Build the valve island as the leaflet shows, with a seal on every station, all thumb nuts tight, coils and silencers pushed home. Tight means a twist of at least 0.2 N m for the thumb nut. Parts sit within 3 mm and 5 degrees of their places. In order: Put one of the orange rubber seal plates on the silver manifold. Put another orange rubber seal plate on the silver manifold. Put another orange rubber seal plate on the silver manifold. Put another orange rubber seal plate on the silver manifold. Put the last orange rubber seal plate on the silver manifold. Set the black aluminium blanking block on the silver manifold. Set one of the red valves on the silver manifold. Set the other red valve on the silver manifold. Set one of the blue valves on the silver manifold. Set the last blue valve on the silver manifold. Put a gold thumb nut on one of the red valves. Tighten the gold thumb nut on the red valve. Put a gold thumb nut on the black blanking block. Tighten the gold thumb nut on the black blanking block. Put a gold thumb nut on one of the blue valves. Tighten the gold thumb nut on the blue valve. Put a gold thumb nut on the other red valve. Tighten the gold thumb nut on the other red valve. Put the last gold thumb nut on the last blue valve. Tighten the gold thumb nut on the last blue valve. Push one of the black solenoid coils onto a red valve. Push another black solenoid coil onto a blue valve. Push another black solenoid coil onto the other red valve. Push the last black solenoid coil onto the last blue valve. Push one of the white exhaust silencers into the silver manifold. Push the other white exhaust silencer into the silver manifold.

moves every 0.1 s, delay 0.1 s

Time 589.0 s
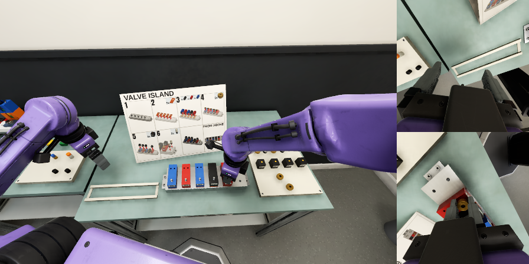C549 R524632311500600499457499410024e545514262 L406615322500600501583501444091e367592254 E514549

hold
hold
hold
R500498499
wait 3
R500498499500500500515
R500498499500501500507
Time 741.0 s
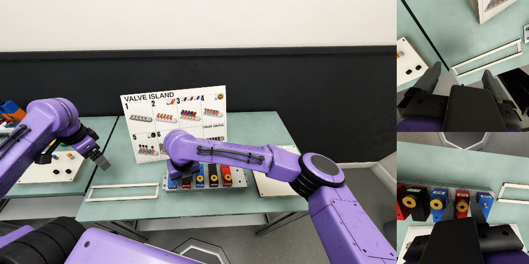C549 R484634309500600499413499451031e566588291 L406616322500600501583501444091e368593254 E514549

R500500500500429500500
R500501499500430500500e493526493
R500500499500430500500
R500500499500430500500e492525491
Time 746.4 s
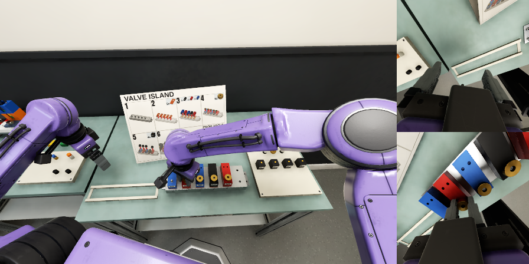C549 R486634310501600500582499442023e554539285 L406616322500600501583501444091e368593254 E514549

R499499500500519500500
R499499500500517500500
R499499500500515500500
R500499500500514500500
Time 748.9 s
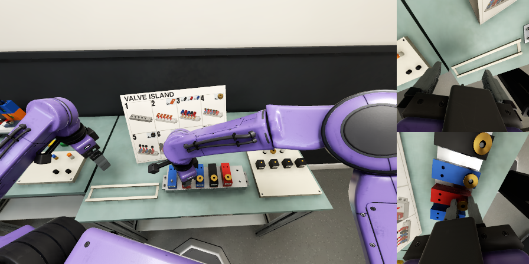C549 R486634310501600500544499410023e550535282 L406616322500600501583501444091e368593254 E514549

R500498500500510500500e498498498
R500498500500514500500
R500498499500514500500
R500498499500511500500
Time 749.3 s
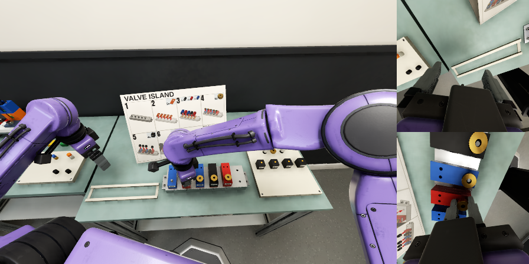C549 R486634310501600500535499406023e549534281 L406616322500600501583501444091e368593254 E514549

hold
hold
hold
hold
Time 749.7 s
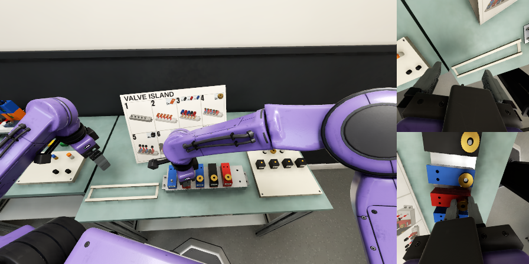C549 R486634310501600500529499404023e549533281 L406616322500600501583501444091e368592254 E514549

R500498499500501500514
R500498499500501500511
hold
R500500500
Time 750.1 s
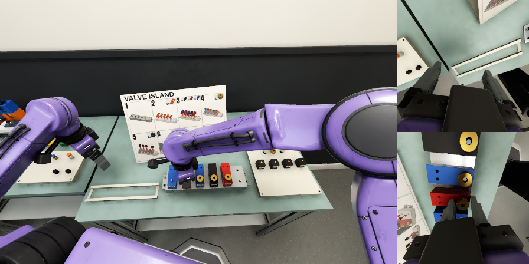C549 R486633310501600500528500404034e549533281 L406616322500600501583501444091e368593254 E514549

hold
hold
hold
hold
hold
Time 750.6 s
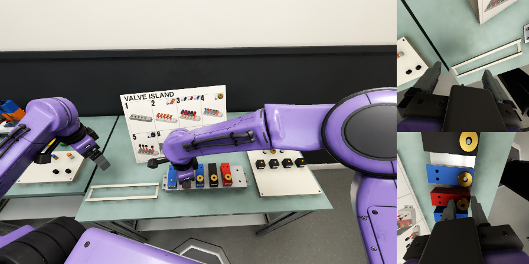C549 R486633310501600500528499404034e549533281 L406616322500600501583501444091e368593254 E514549

hold
R501501500
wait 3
R500493499500496500500
R501486499500493500500
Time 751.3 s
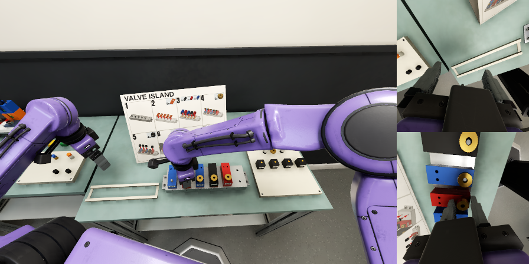C549 R486634310501600500528499404034e549533281 L406616322500600501583501444091e368593254 E514549

R500481499500487500500e511497500
R501481499500483500500
R505486500500478500500
R513491503500474500500
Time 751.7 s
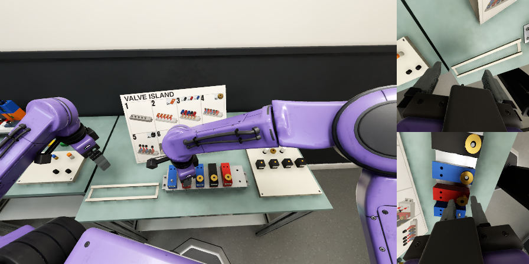C549 R486628310501600500542500409034e552532281 L406616322500600501583501444091e368593254 E514549

R524496505500470500500e530508505
R535498508500467500500
R546498512500464500500e549513504
R555498515500462499504
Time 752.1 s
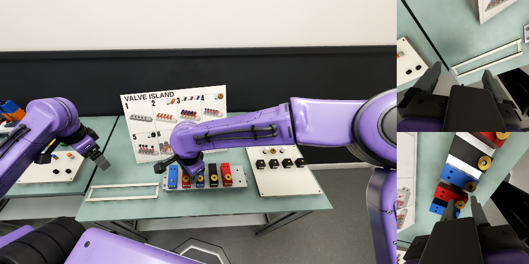C549 R494626312500600500569500428034e564534282 L406616322500600501583501444091e368593254 E514549

R561499517500460499500e560519497
R565500519500459499500
R567500520500458499497
R569499520500457499500e558524485
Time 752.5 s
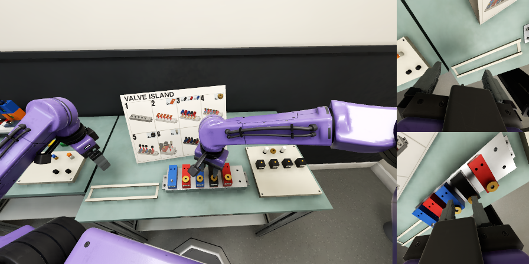C549 R510626317500600501591500459038e578539281 L406616322500600501583501444091e368593254 E514549

R568500519500457499500
R565501519500458499500
R562502520500458499500e540526482
R559502522500459499500
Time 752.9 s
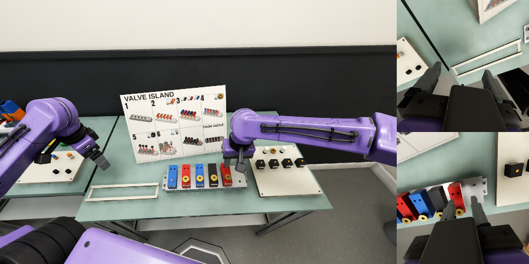C549 R533626324500600501599500512035e599548274 L406616322500600501583501444091e368593254 E514549

R557502524500458499500
R557502526500457499500e524525487
R558503527500456499500
R559504528500456499500
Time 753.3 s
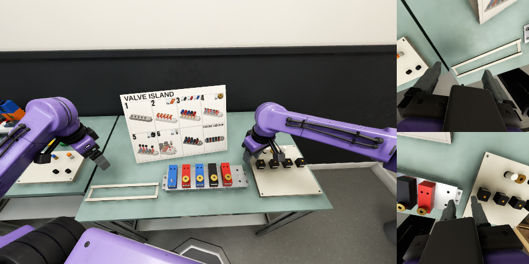C549 R551626332500600501583499556035e608557269 L406616322500600501583501444091e368593254 E514549

R556506529500457500500
R552506529500458500500e507522497
R546507527500460500500
R541508525500463499500
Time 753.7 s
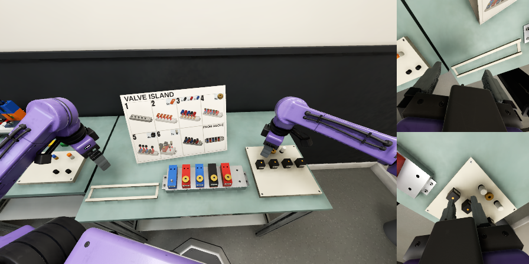C549 R569628341499600501548500588035e611563268 L406616322500600501583501444091e368593254 E514549

R533511522501466499500
R525514519501469499500
R518519514501474500500e497518505
R512523510501481500500 Le500499499
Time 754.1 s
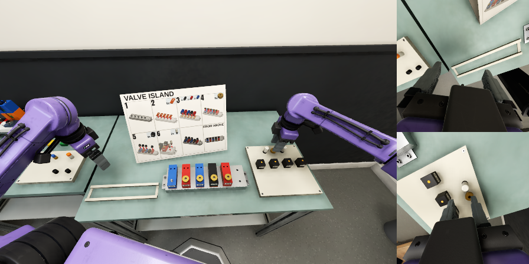C549 R579631348499600500512500599035e610568270 L406616322500600501583501444091e368592254 E514549

R507524506501488500500e498516503
R503523503
R500521500
R499518500
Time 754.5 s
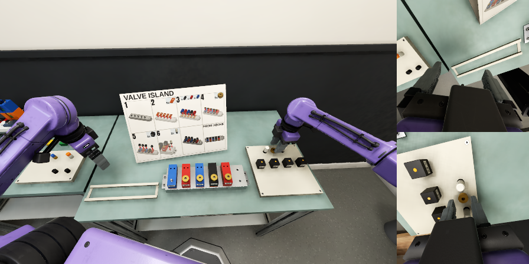C549 R581638350499600501498499600035e610571270 L406614322500600501583501444091e367591255 E514549

R499515501
R500513501
R501509501
R501507500
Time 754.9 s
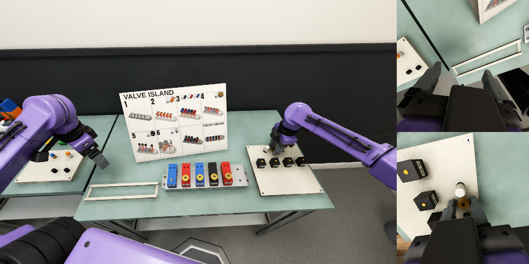C549 R581642350499600501498499600035e609572271 L406614322500600501583501444091e367591255 E514549

hold
hold
hold
hold
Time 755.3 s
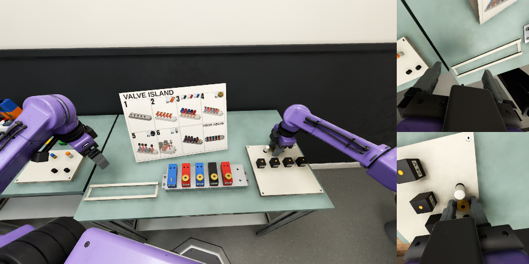C549 R581644350499600501498499600035e609573271 L406614322500600501583501444091e367591255 E514549

R500500500500500500492
hold
R500500500500500500492
hold
R500499500500500500492
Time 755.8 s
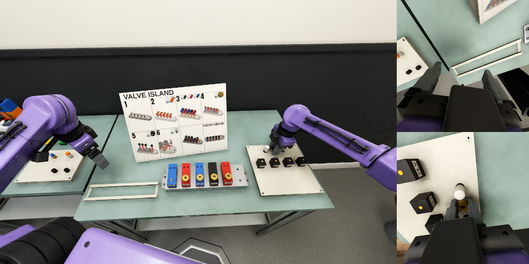C549 R581644350499600501498499600024e609573271 L406614322500600501583501444091e367591255 E514549

hold
hold
hold
R500492500
R500483500
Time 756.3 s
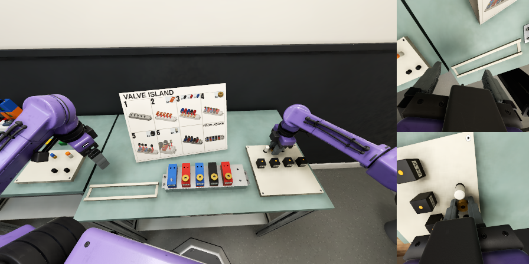C549 R581643350499600501498499600024e609573271 L406614322500600501583501444091e367591255 E514549

R500473500
R499468499500498500500
R494467496500492500500
R487470490499483500500e503490495
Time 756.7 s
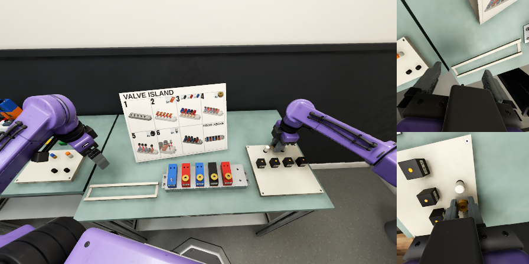C549 R581635350499600501497499600024e610568270 L406614322500600501583501444091e367591255 E514549

R474474480499469500500
R463478472499457500500
R454484468500451500500e505498494
R450490468500451500500
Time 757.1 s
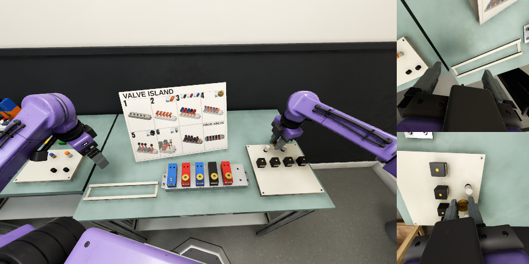C549 R572626343499600501463499593024e611565268 L406613322500600501583501444091e367590255 E514549

R449494470500454500500
R448496473499456500500e494504508
R447497475499457500500
R446497476499458500500
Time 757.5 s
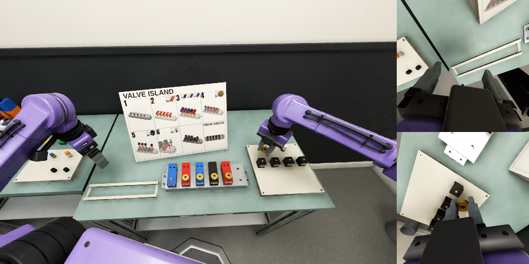C549 R558624334499600500426499567024e611565268 L406613322500600501583501444091e367590255 E514549

R445498477500458500500
R444498477500458501500e481506518
R445498478500458501500
R446499479500458501500
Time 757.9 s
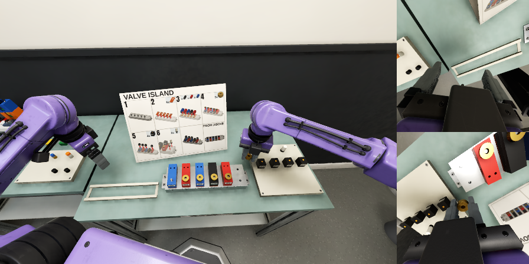C549 R539624326500600500402500520024e604568275 L406614322500600501583501444091e367591255 E514549

R444498481500456500500e471509523
R442499481500454500500
R438498481500451500500
R434499481500448501500e454514525
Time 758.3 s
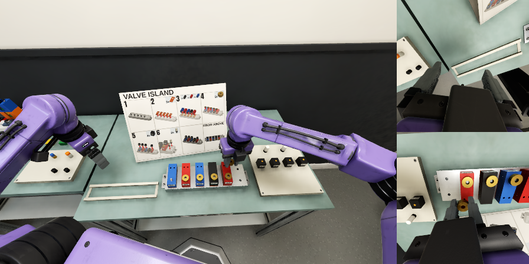C549 R523624320500600499403500477024e597570281 L406614322500600501583501444091e367591255 E514549

R430500482500445501500
R429502483500444501500e442520522
R431503485500444501500
R435503485500446501500e442521513
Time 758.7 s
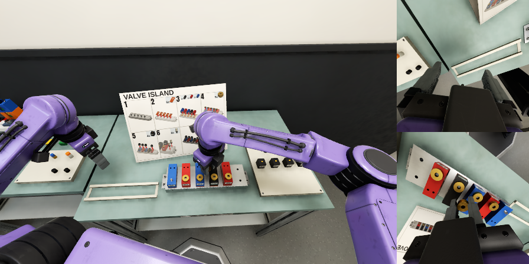C549 R500624314501600499439499421024e576575290 L406614322500600501583501444091e367591255 E514549

R441503487500449501500
R447503488501454501500
R457502492501461501500e458516501
R467503494501468500500
